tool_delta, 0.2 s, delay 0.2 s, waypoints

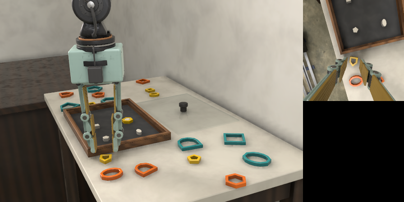R -133 404 871, 0 100 0, 100 0 2, 42. Camera 459, -1 33 94, 100 3 0

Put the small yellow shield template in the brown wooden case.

R501500520500500500499
